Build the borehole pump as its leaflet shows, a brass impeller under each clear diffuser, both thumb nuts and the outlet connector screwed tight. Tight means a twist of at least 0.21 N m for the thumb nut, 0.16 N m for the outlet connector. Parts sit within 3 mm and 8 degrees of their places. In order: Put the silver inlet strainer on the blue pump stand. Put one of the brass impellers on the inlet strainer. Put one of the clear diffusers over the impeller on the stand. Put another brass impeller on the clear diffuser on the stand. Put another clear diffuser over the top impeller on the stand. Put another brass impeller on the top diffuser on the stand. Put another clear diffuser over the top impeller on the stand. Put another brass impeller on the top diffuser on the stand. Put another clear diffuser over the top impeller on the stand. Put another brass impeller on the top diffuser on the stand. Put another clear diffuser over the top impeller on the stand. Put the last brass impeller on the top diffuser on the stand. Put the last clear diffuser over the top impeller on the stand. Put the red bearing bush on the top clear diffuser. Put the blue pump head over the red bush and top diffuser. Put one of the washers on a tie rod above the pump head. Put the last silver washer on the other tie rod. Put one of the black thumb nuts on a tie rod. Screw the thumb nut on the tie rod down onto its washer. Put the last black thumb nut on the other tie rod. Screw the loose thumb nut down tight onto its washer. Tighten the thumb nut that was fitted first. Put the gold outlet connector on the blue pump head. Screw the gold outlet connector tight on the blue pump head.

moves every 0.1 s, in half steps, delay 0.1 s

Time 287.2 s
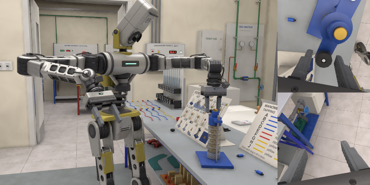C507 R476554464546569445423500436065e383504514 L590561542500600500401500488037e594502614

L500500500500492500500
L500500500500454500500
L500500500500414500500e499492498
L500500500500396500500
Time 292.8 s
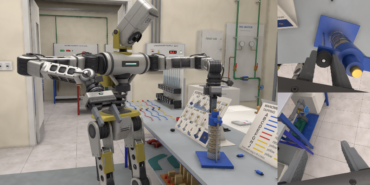C507 R476554464546569445423500436065e383504514 L590561542500600500476500403027e594501614

L500500500500608500500e499498498
L500500500500608500500
L500500500500606500500
L500500500500586500500
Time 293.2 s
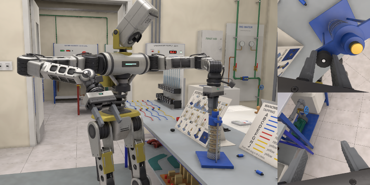C507 R476555464546569445423500436065e383505514 L590561542500600500413500451027e594502614

L500500500500562500500
L500500500500534500500
hold
hold
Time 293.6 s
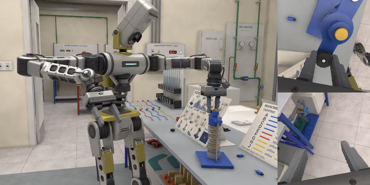C507 R476554464546569445423500436065e383505514 L590561542500600500401500488027e594503614

L500500500500500500515
L500500500500500500510
hold
hold
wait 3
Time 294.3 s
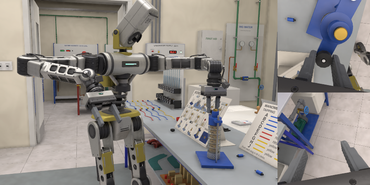C507 R476554464546569445423500436065e383505514 L590561542500600500401500488037e594503614

hold
L500500500500492500500e500494500
L500500500500454500500e500494500
L500500500500414500500
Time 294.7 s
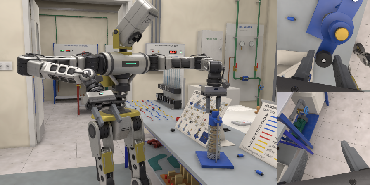C507 R476554464546569445423500436065e383504514 L590561542500600500404500474037e594502614

L500502500500396500500e499494498
L500500500500392500500
L500498500500392500500
L500500500500390500500
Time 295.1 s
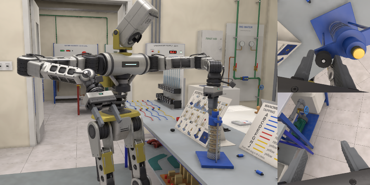C507 R476554464546569445423500436065e383505514 L590561542500600499452499413037e594501614

L500502500502390499500
L500500500500392500500e500496500
L500498500500392500500
L500500500500392500500
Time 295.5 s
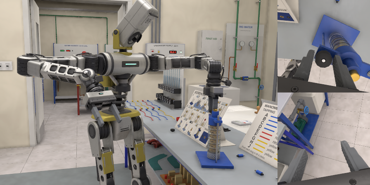C507 R476554464546569445423500436065e383505514 L590561542500600500531500405037e594501614

L500502500500392500500e499492498
L500500500500390500500
L500498500500390500500
L500500500500392500500
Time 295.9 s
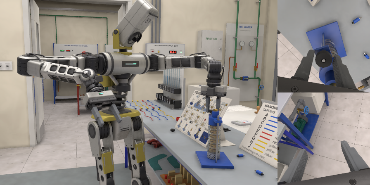C507 R476554464546569445423500436065e383505514 L590561542500600500591500458037e594500614

L502500499500392500500e499496498
L500500500500392500500
L500500500500392500500
L500500500498392501500e500494500
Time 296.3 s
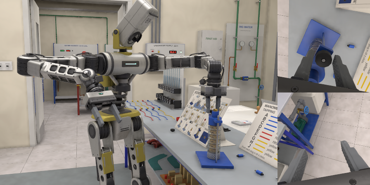C507 R476554464546569445423500436065e383505514 L590561542501600500593499537037e594500613

L500500500498390501500
L498500501500390500500
L500500500501392502500
L500500500500396500500e499494498
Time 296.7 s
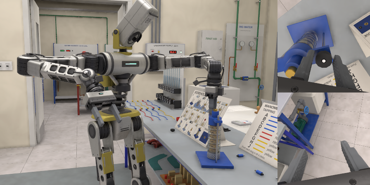C507 R476554464546569445423500436065e383505514 L590561542500600500536500593037e594500613

L500500500500414500500
L500500500500438500500
L500500500500466500500
hold
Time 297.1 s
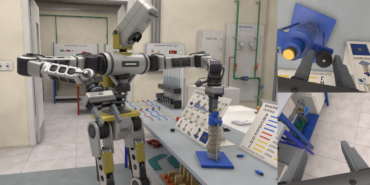C507 R476554464546569445423500436065e383505514 L590561542500600500488500599037e594499613

hold
L500500500500502500476
hold
hold
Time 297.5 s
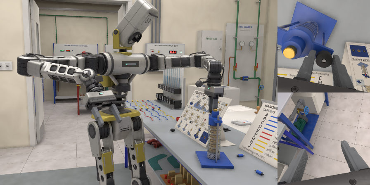C507 R476554464546569445423500436065e383505514 L590561542500600500488500599027e594499613

hold
L500500500500508500500
L500500500500544500500
L500500500500586500500
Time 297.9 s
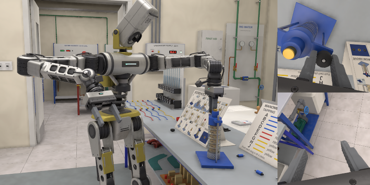C507 R476554464546569445423500436065e383505514 L590561542500600500502500600027e594499613

L500500500500606500500e500500500
L500500500500608500500
L500500500500608500500
L500500500500608500500e500498500
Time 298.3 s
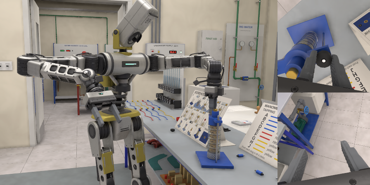C507 R476554464546569445423500436065e383505514 L590561542500600500573500568027e594500614

L500500500500608500500
L500500500500608500500
L500500500500610500500
L500500500500610500500e500500500
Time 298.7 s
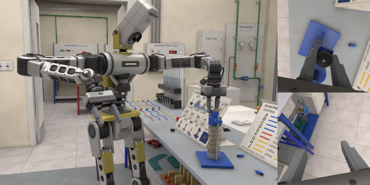C507 R476554464546569445423500436065e383505514 L590561542500600500600500493027e594501614

L500500500500608500500
L500500500500608500500
L500500500500608500500
L500500500500608500500e500500500
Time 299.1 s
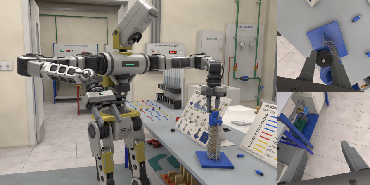C507 R476554464546569445423500436065e383505514 L590562542500600500563500422027e594501614

L500500500500610500500
L500500500500610500500
L500500500500608500500e499496498
L500500500500608500500
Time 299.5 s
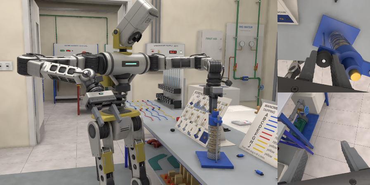C507 R476555464546569445423500436065e383505514 L590562542500600500486500401027e594501614

L500500500500608500500
L500500500500608500500
L500500500500610500500e500500500
L500500500500606500500
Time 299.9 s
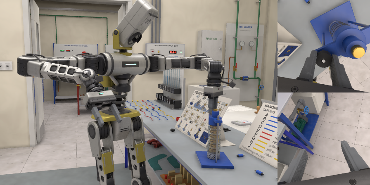C507 R476554464546569445423500436065e383505514 L590562542500600500418500442027e594502614

L500500500500586500500
L500500500500562500500
L500500500500534500500
hold
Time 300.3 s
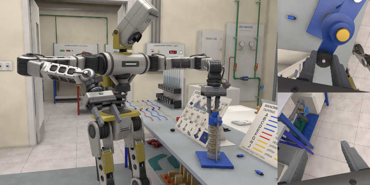C507 R476554464546569445423500436065e383505514 L590562542500600500401500487027e594502614

hold
L500500500499500498514
L500500500499492498510
L500500500500454500500e499490498
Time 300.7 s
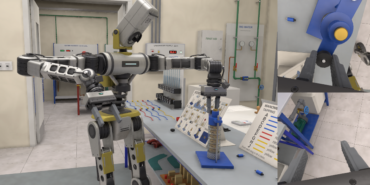C507 R476554464546569445423500436065e383505514 L590562542500600500401500485037e594502614

L500500500500414500500
L500500500500396500500
L500500500500392500500
L500500500500392500500
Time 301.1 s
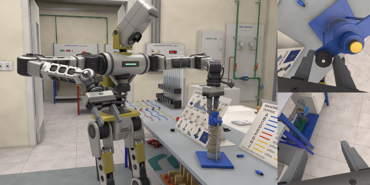C507 R476554464546569445423500436065e383505514 L590562542500600500435500424037e594502614

L500500500500392500500e500496500
L500502500500392500500
L500500500500392500500
L500500500500392500500e499494498
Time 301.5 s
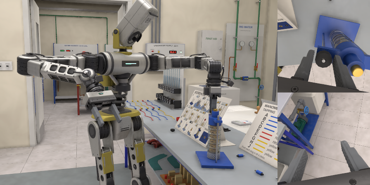C507 R476554464546569445423500436065e383504514 L590562542500600500511500401037e594502614

L500500500500392500500
L498500501500392500500
L500500500501392502500
L500500500501392502500e499494498
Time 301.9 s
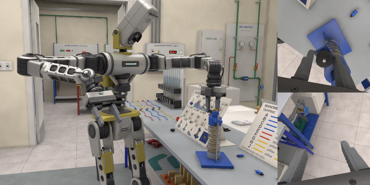C507 R476554464546569445423500436065e383505514 L590562542500600500580500440037e594501614

L500500500500392500500
L500498500500392500500
L500500500500392500500e499494498
L500500500500392500500
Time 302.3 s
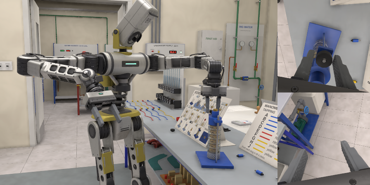C507 R476555464546569445423500436065e383505514 L590562542500600500599500517037e594500614

L499500498500392500500
L500500500500392500500
L500500500500392500500e500498500
L500500500500392500500
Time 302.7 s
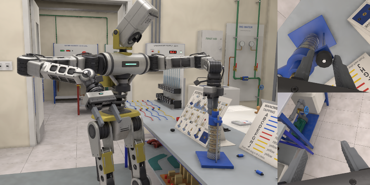C507 R476554464546569445423500436065e383505514 L590562542500600500555500583037e594500614

L500500500500392500500e499492498
L500502500500394500500
L500500500500394500500
L500500500498392501500
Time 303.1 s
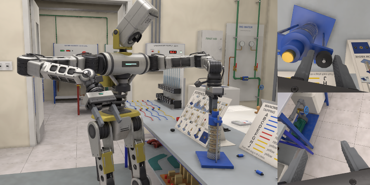C507 R476554464546569445423500436065e383505514 L590562542500600500478500598037e594499613

L500500500500394500500e500494504
L500500500500414500500
L500498500500440500500
L500500500500468500500
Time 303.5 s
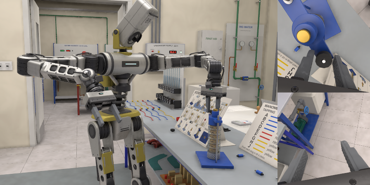C507 R476554464546569445423500436065e383505514 L590562542500600500424500565037e594498614

hold
L500500500500498500500
L500500500500500500476
hold
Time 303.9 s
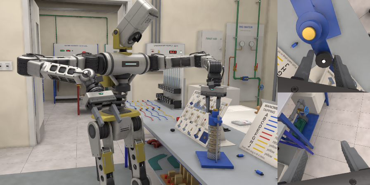C507 R476554464546569445423500436065e383505514 L590562542500600500421500561032e594499614

hold
hold
L500500500500508500500
L500500500500546500500
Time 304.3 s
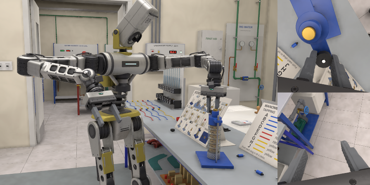C507 R476554464546569445423500436065e383505514 L590562542500600500422500563027e594499614

L500500500500586500500e500500500
L500500500500604500500
L500500500500608500500
L500500500500608500500e500504500
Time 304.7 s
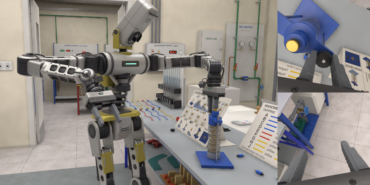C507 R476554464546569445423500436065e383504514 L590562542500600500483500599027e594499614

L500500500500608500500
L500502500500608500500e500502500
L500502500500608500500
L500502500500608500500
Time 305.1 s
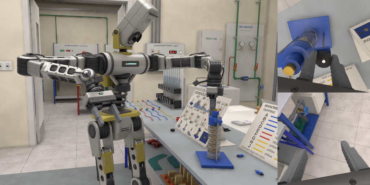C507 R476554464546569445423500436065e383505514 L590562542500600500560500580027e594500614

L500502500500608500500e499496498
L499502498500608500500
L499502498500608500500
L499502498500608500500
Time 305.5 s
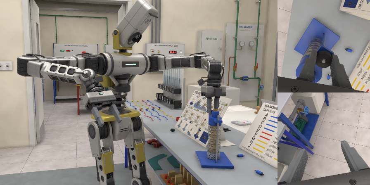C507 R476554464546569445423500436065e383505514 L590562542500600500599500512027e594500614

L499502498500608500500
L499502498500608500500e500500500
L499502498500608500500
L499502498500608500500
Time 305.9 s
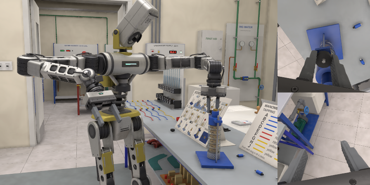C507 R476554464546569445423500436065e383504514 L590562542500600500577500436027e594501614

L499502498500608500500e499498498
L499502498500610500500
L497502499500610500500
L497502499500608500500
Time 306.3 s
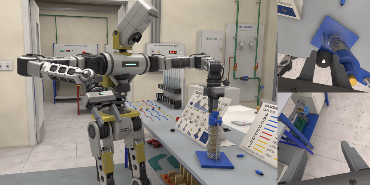C507 R476554464546569445423500436065e383505514 L590562542500600500506500400027e594501614

L497502499500608500500e500500500
L497502499500608500500
L498502501500608500500
L498502501500608500500
